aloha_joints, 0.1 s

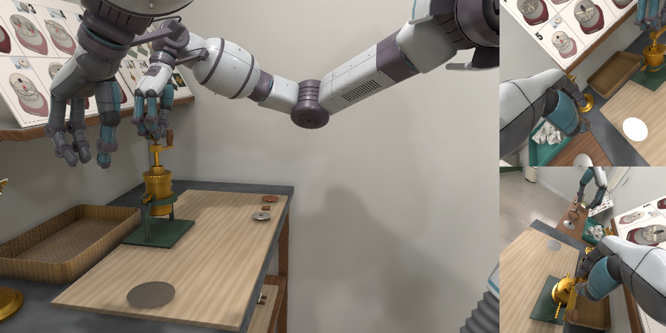R joints 65 45 -27 91 85 -90 -42, 728 -303 281, 0 0 -100, 34 94 0, 14, tips 22 38 153, 30 72 154, 6 74 154. L joints 120 42 -107 107 68 -50 48, 738 65 304, 0 0 -100, -89 46 0, 30, tips 21 -32 153, 30 -83 155, 5 -83 154. Torso joints 512. Base. Camera 476 667 433, 2 -97 -24, -100 -2 0
[2.102, 0.738, -1.875, 1.874, 1.194, -0.877, 0.842, 0.26, 0.021, -0.032, 0.153, 0.030, -0.083, 0.155, 0.005, -0.083, 0.154, 1.137, 0.787, -0.464, 1.589, 1.477, -1.568, -0.740, 0.12, 0.022, 0.038, 0.153, 0.030, 0.072, 0.154, 0.006, 0.074, 0.154, 0.512, 0.000, 0.000, 0.000]

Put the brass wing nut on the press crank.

[2.102, 0.738, -1.875, 1.873, 1.195, -0.877, 0.841, 0.25, 0.021, -0.032, 0.153, 0.030, -0.083, 0.155, 0.005, -0.083, 0.154, 1.136, 0.784, -0.465, 1.587, 1.475, -1.566, -0.741, 0.00, 0.021, 0.048, 0.150, 0.029, 0.068, 0.153, 0.006, 0.069, 0.152, 0.512, 0.000, 0.000, 0.000]
